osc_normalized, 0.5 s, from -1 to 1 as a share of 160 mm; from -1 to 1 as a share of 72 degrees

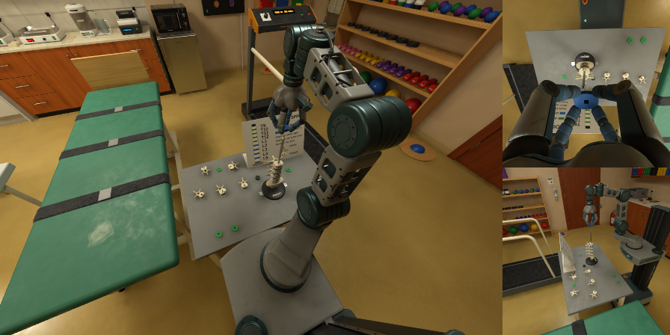R 443 -172 461, 0 1 -100, 72 69 1, 35, tips 0 -27 157, 27 0 157, 0 27 157, -27 0 157. Base. Head -22 52. Camera 10 134 858, 58 -23 -78, -37 -93 0

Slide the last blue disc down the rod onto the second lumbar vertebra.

[-0.015, -0.031, -0.161, -0.002, 0.002, 0.000, 0.75, 0.000, 0.000, 0.000, 0.000, 0.000, 0.000, -0.006, -0.001, -0.001, 0.000, 0.000, 0.000, 0.000, 0.000, 0.000, 0.000, 0.000]
